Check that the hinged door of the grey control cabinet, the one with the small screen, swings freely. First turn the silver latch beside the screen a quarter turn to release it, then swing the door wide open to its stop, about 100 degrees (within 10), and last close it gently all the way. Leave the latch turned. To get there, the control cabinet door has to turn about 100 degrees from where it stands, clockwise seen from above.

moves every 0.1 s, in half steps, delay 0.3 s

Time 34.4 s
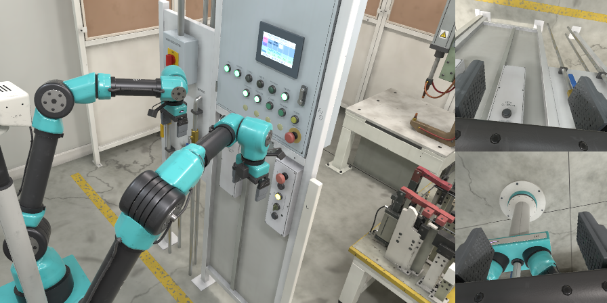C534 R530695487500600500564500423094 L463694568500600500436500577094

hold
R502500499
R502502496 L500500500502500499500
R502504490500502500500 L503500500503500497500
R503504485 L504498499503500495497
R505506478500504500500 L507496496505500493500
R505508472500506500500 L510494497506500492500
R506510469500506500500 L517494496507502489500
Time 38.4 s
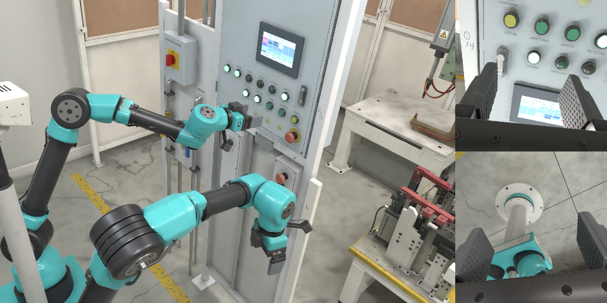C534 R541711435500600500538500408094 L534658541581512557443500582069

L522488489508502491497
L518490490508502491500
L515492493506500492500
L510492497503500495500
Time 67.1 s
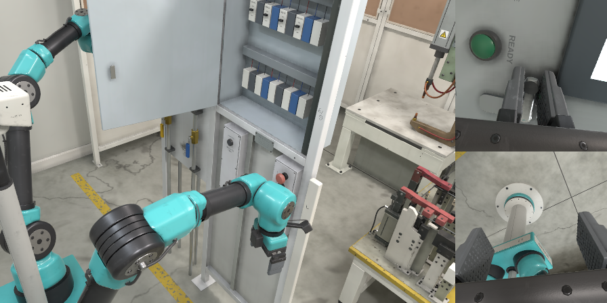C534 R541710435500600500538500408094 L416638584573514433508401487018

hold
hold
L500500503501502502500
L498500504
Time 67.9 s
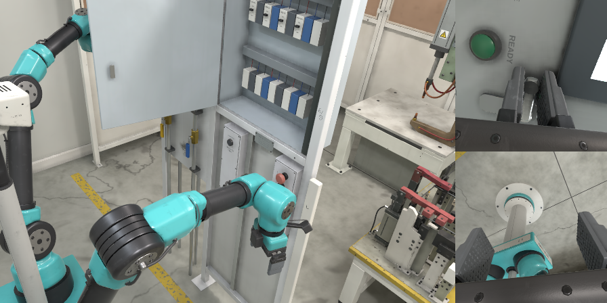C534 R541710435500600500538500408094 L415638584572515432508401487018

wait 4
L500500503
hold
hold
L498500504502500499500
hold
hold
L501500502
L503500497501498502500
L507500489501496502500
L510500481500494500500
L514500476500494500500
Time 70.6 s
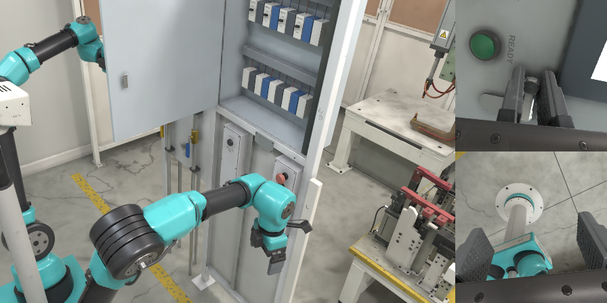C534 R541710435500600500538500408094 L428638567584515447510401488018

L527500473501494502500
L527500473501494502500
L525500474501494502500
L526500475501494502500
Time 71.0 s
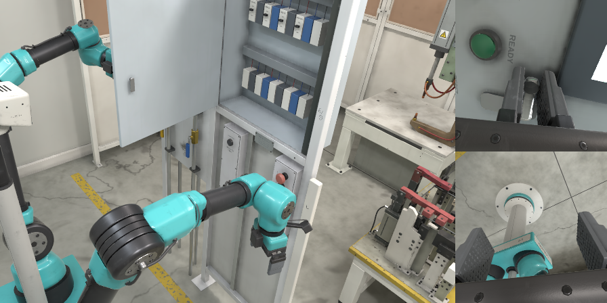C534 R541710435500600500538500408094 L434638561587516453512401490018

L528500474501496502500
L528500474501496502500
L528500474500494503500
L529500476500494503500
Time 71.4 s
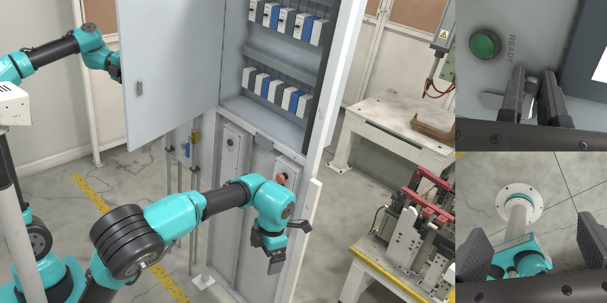C534 R541710435500600500538500408094 L441638556589516458513401490018

L529500476501496502500
L529500476501496502500
L530500477500496503500
L532500479500496503500
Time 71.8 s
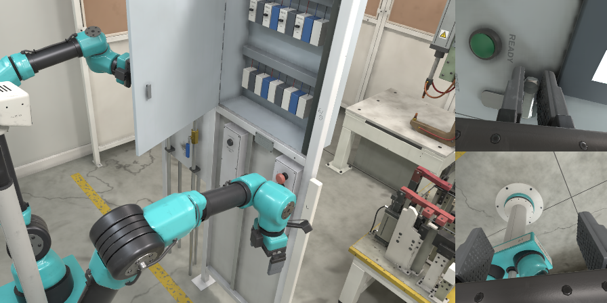C534 R541710435500600500538500408094 L447638551591517463515402491018

L532500479500494503500
L532500479501494502500
L535500479501496502500
L535500479500496503500
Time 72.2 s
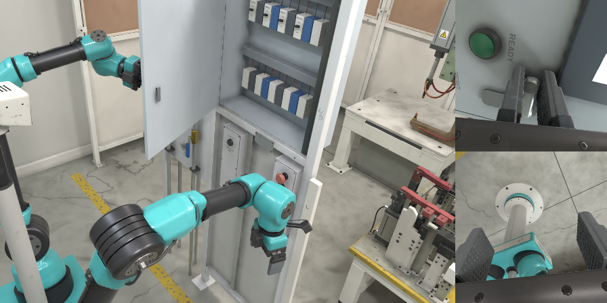C534 R541710435500600500538500408094 L455638546593518468516402492018

L536500481500494503500
L536502481500494503500
L537502482500496503500
L536502483500496503500
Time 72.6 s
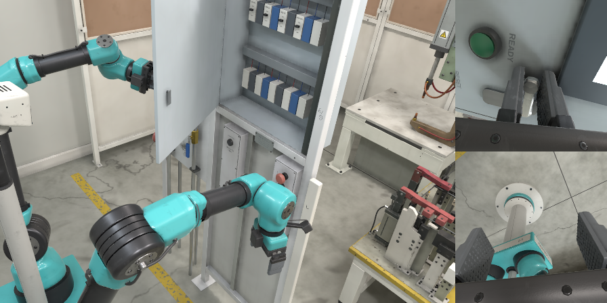C534 R541710435500600500538500408094 L463638543595519474518402493018

L538502484500494503500
L538502484500494503500
L537502485501496502500
L535502486501496502500
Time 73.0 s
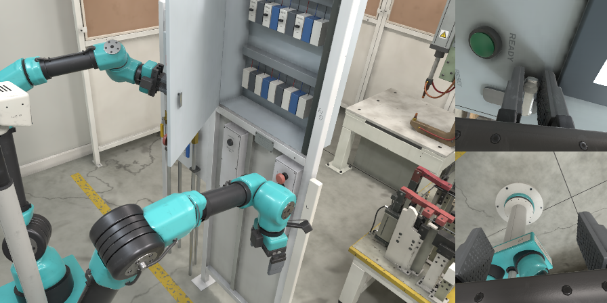C534 R541710435500600500538500408094 L470638540596520478519402494018

L538502486500494503500
L538502486498494501500
L537502488498496501500
L537502488500496503500
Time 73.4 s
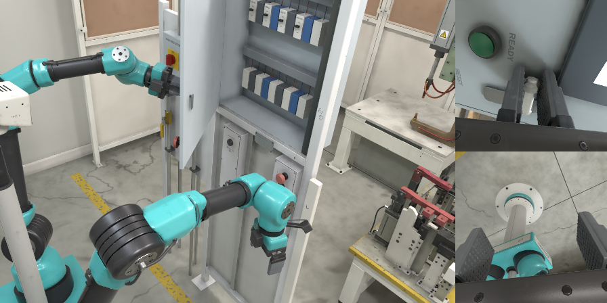C534 R541710435500600500538500408094 L480638538597520484520402496018

L538502489500494503500
L536502490500494503500
L535502492498496501500
L532502492500496500500
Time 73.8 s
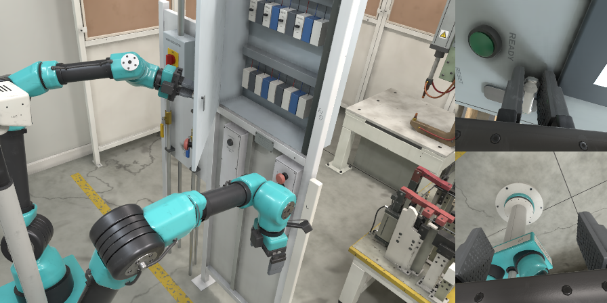C534 R541710435500600500538500408094 L487638536597521488521402497018

L530502493501496502500
L528502493501496502500
L520500493498498501500
L513502494498498501500
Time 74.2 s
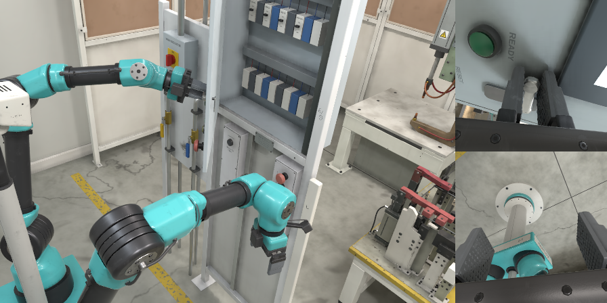C534 R541710435500600500538500408094 L494638536598521493521402499018

L509502495
L506502495
hold
hold
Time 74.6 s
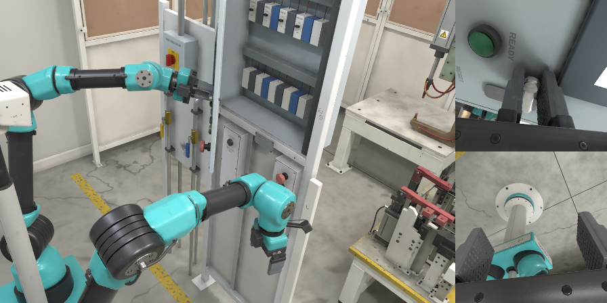C534 R541710435500600500538500408094 L497639535598521496521402500018

L503500495
L506500495501500502500
L509500495
L513500494500498500500
L517502496498496501500
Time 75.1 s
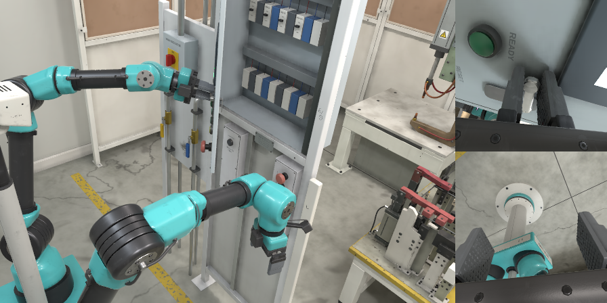C534 R541710435500600500538500408094 L498639535598521496521402500018

L520502496
L523502496500498500500
L523500496500496500500
L523500496500496500500
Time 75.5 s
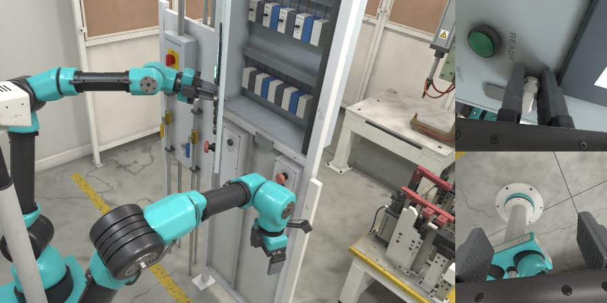C534 R541710435500600500538500408094 L502639535598521499521402501018

L522502498500496500500
L522502498500496500500
L522502498500496500500
L520502499500496500500
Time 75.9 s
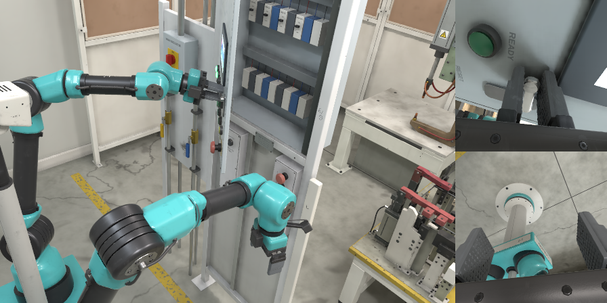C534 R541710435500600500538500408094 L506638536598521502521402501018

L520502499500496500500
L520502499500496500500
L520502499498496501500
L517502499500496503500
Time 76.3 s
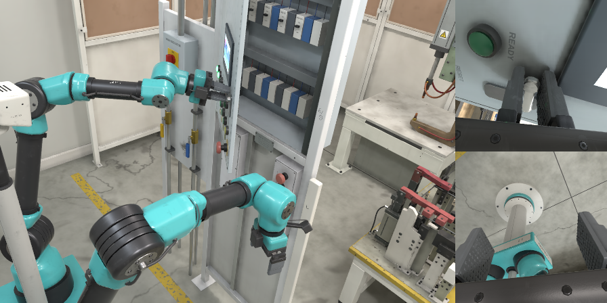C534 R541710435500600500538500408094 L510638536598521506521402502018

L517504499501496502500
L518504500500496500500
L518504500500496500500
L518504500500496500500
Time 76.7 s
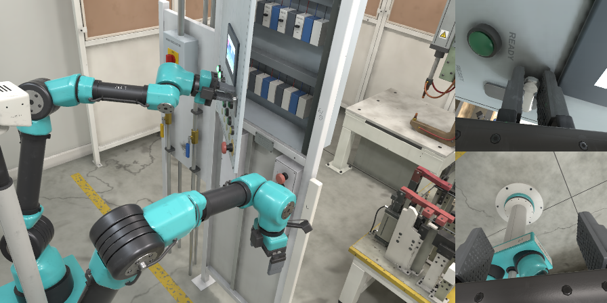C534 R541710435500600500538500408094 L514638536597521510521402503018

L520504502500496500500
L521504500500496500500
L523504502501496502500
L523502502501494502500
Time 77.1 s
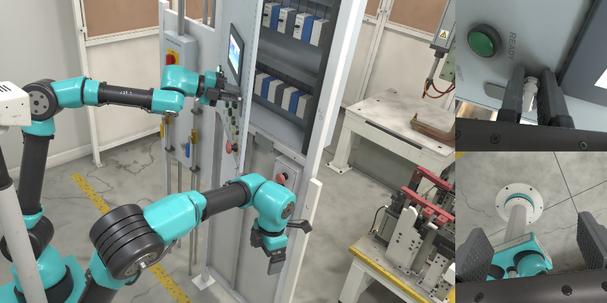C534 R541710435500600500538500408094 L518639537597521513521402504018

L523504502500494500500
L523504502500494500500
L524502504500494500500
L527502504500494500500
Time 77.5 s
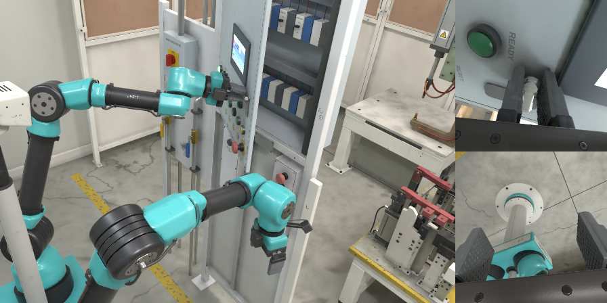C534 R541710435500600500538500408094 L523639538596521518520402505018

L527502504500494500500
L528502505502494499500
L528504505502494499500
L529504507502492499500
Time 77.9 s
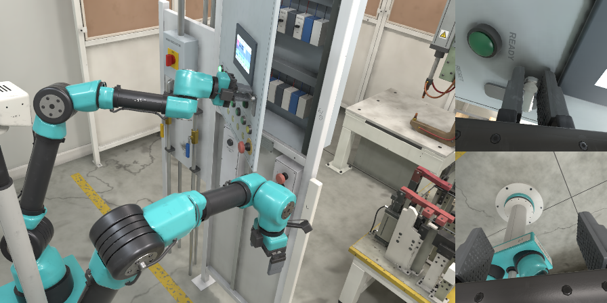C534 R541710435500600500538500408094 L527639539595520523520402506018

L529504507502492499500
L530504508500492497500
L530502508500492497500
L530502508502492499500
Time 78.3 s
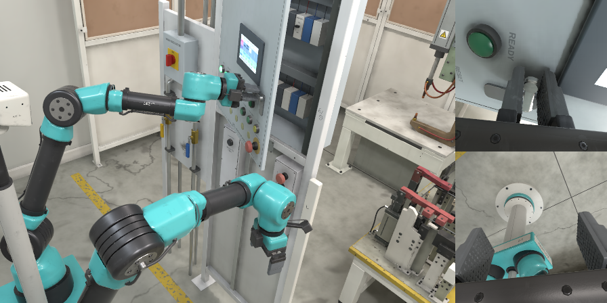C534 R541710435500600500538500408094 L533639541594519529518402506018

L528502508502494499500
L528502508500494497500
L529502510502492496500
L530502511503492497500
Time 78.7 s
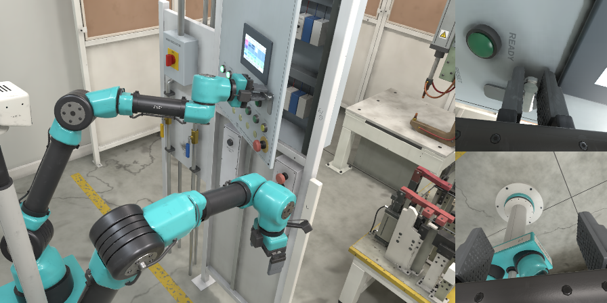C534 R541710435500600500538500408094 L539639543592517535516401507018

L527502511503492497500
L527502511502492496500
L529502513502492496500
L529500513502492496500
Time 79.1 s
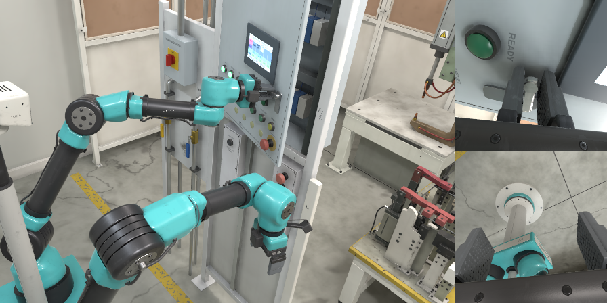C534 R541710435500600500538500408094 L545639546590514541513401506018

L527500514502492496500
L526500512502492496500
L524500514505492496500
L524500514505492496500
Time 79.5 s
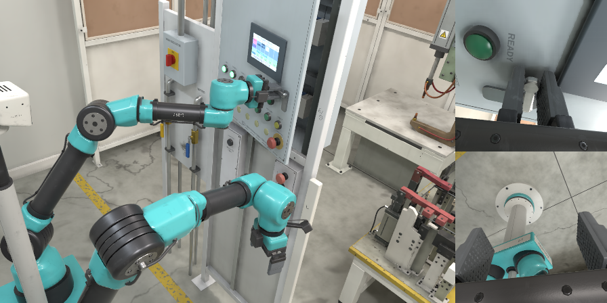C534 R541710435500600500538500408094 L551639549588511547509401506018

L524502514502494496500
L520502512502494496500
L519502510503494497500
L515502508502496499500
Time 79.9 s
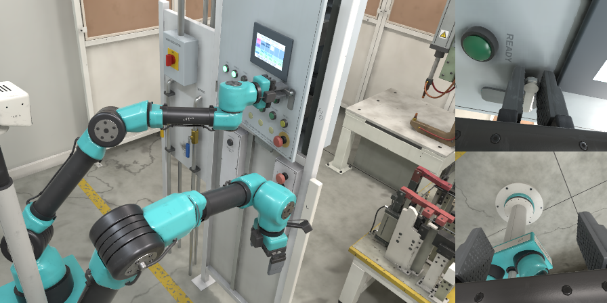C534 R541710435500600500538500408094 L557638553585507553506400504017

L514502507502496499500
L511502507
L509502505502498499500
L508502504
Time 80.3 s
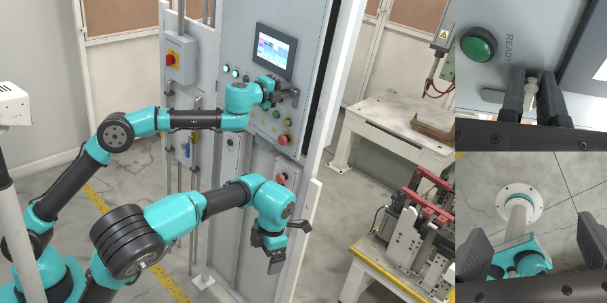C534 R541710435500600500538500408094 L559638555583504556504400503017

hold
L503502500500500500500
hold
hold
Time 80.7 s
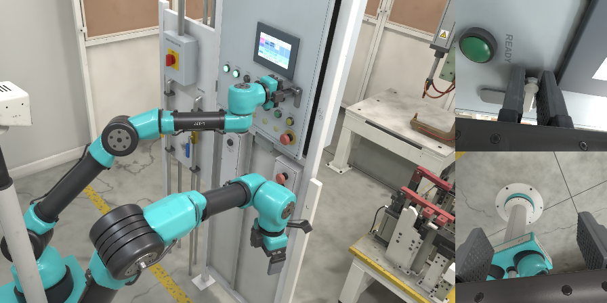C534 R541710435500600500538500408094 L561638556582503558503400502017

hold
L503502500
L504502502500500500500
L505502503500498500500
L505502503
L505502503500498500500
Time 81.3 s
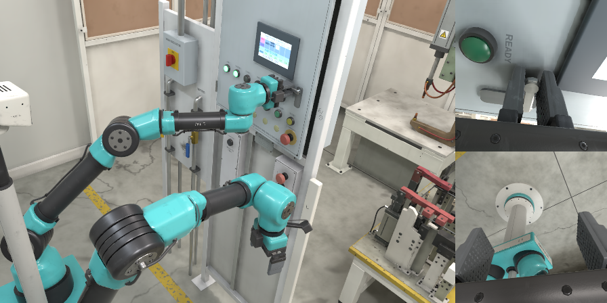C534 R541710435500600500538500408094 L561638556582503558502400501017

L505502503
L505502503502498499500
L505500503
L505500503
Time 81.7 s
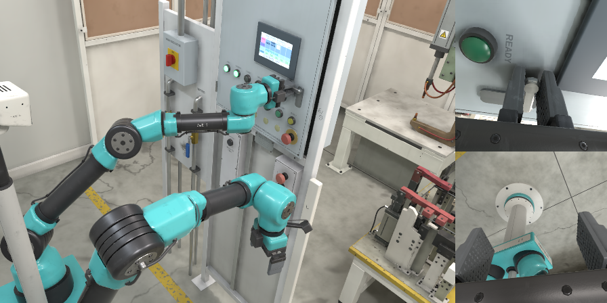C534 R541710435500600500538500408094 L563638557581502559502400501017

L504500502
L504500502500500500500
hold
L504500502502498499500
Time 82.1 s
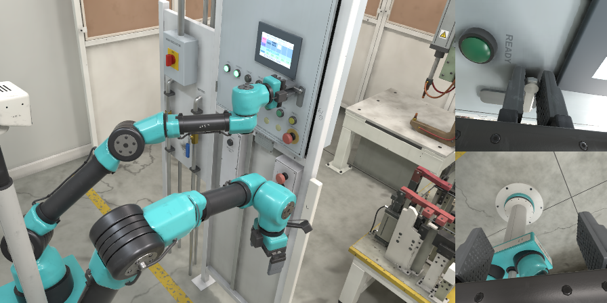C534 R541710435500600500538500408094 L564638558580501560501400501017

hold
L504500502
hold
hold
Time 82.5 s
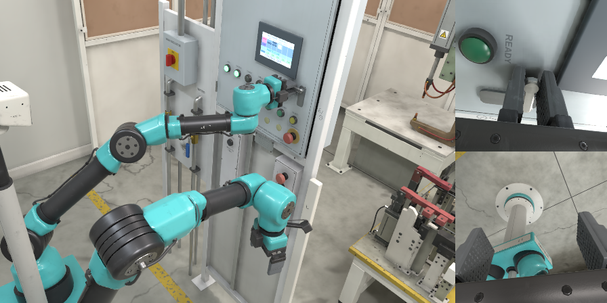C534 R541710435500600500538500408094 L564638558579501561501400500017

hold
L503500500
hold
L503500500
L503500500500500500500
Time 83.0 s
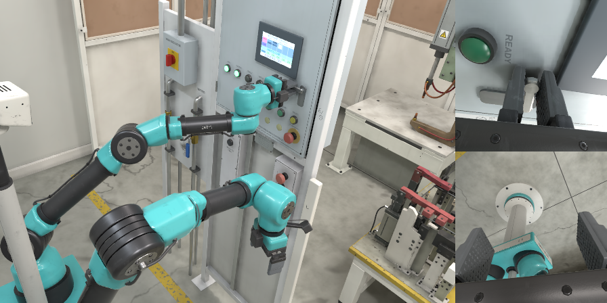C534 R541710435500600500538500408094 L564638559579500561500400500017

hold
L503500500
L503500500502500499500
L503500500
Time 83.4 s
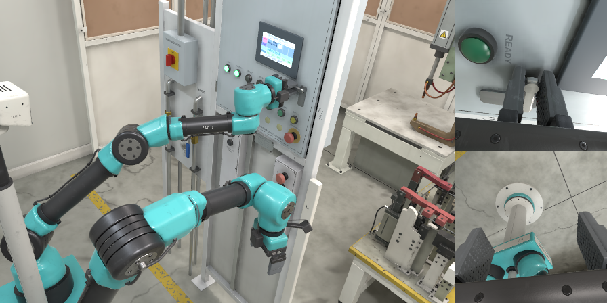C534 R541710435500600500538500408094 L565638559579500561500400500017

L503500500
hold
L503500500
L504500502500498500500
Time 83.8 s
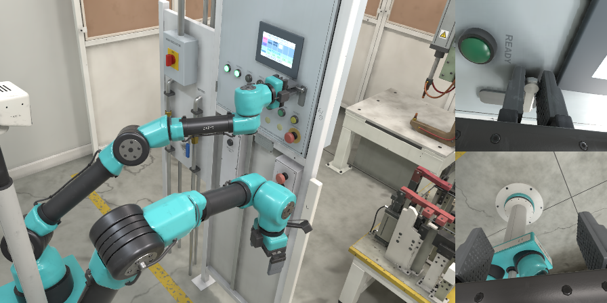C534 R541710435500600500538500408094 L565638559579500562500400500017

hold
L500498500500500500500
L500500500
hold
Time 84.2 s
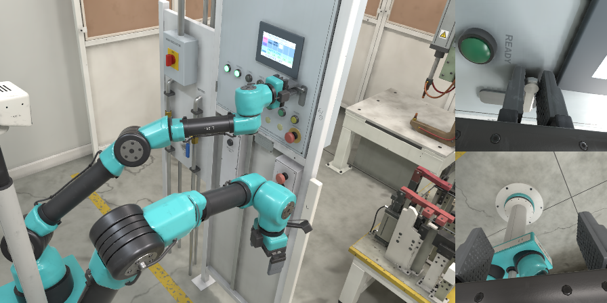C534 R541710435500600500538500408094 L565638559578500562500400500017

hold
hold
hold
L500498500
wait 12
L500500500500500500514
L500500500500500500509
hold
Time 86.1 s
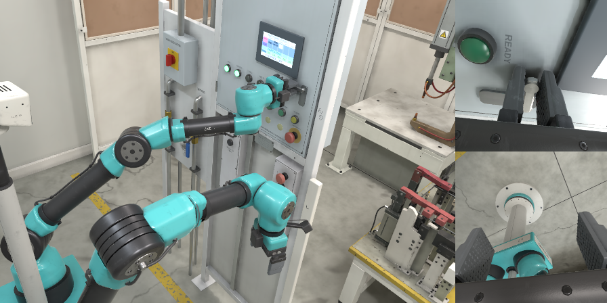C534 R541710435500600500538500408094 L565638559578500562500400500017

hold
hold
L499502498
L496504495
L491502492
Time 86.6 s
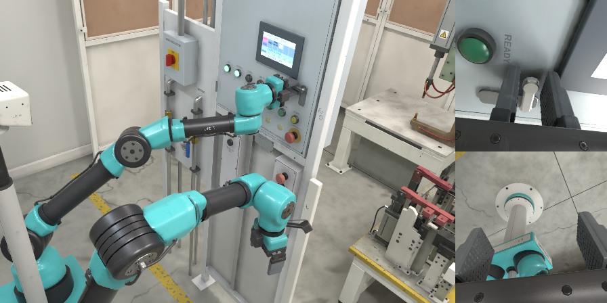C534 R541710435500600500538500408094 L565638559578500562500400500026

L488500489
L483498488
L480502485
L475502482
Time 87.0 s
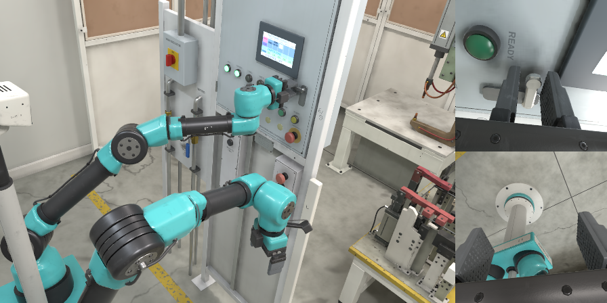C534 R541710435500600500538500408094 L564639558578500562500400500026

L475506479500500500509
L471508480
L469512482500500500519
L466514481
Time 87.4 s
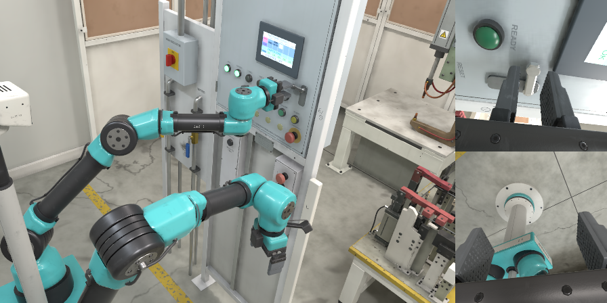C534 R541710435500600500538500408094 L558639554578500562500400499026

L466518481500502500512
L462520482
L460522484498500501511
L462524482
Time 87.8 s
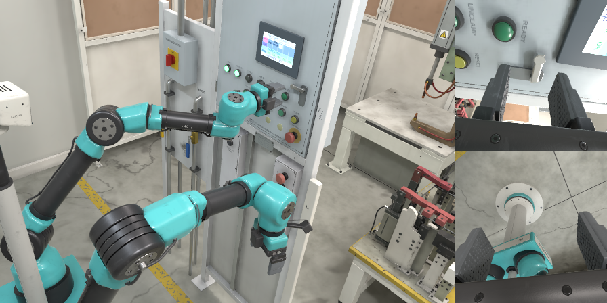C534 R541710435500600500538500408094 L552642550578499562500400499049

L459526482500500500511
L460524484
L463524484500500500511
L464526485
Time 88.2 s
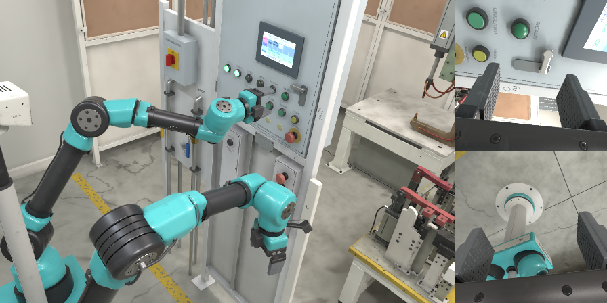C534 R541710435500600500538500408094 L543647546578499562500400500069

L464526488498500501511
L466522487
L470522486
L474522488
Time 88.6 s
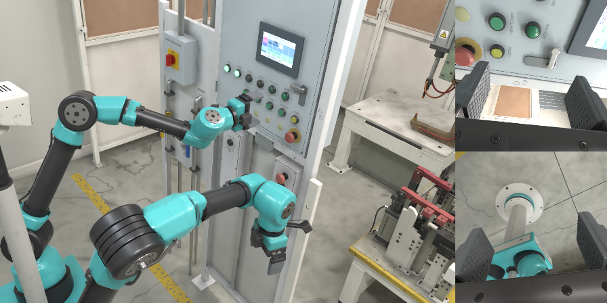C534 R541710435500600500538500408094 L534653542578499562499400500093

L477520491
L478516492
L485512494
L492508496
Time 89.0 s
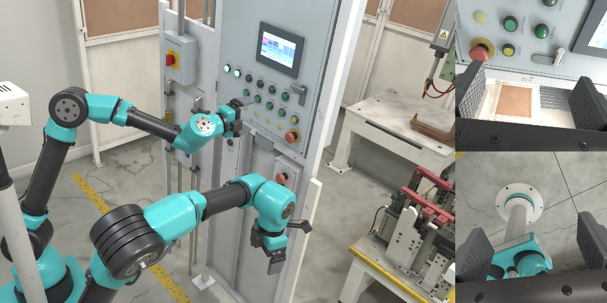C534 R541710435500600500538500408094 L528658540578500562500400500094

L495506497
L496502498
hold
hold
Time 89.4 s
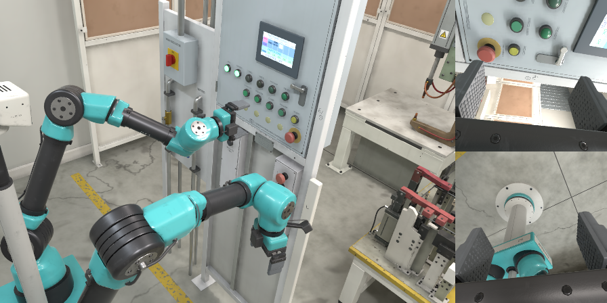C534 R541710435500600500538500408094 L525660538578500562500400500094

hold
hold
hold
hold
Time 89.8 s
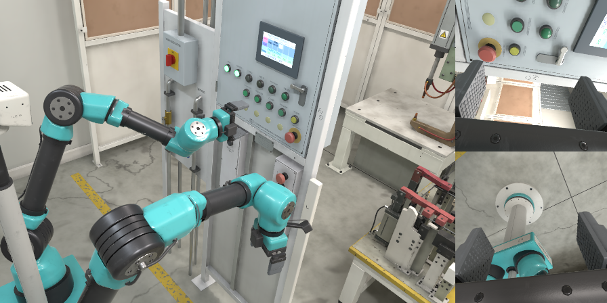C534 R541710435500600500538500408094 L525660538578500562500400500094

hold
hold
hold
hold
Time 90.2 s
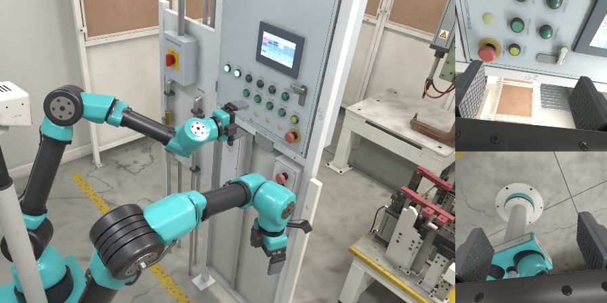C534 R541710435500600500538500408094 L525660538578500562500400500094

done
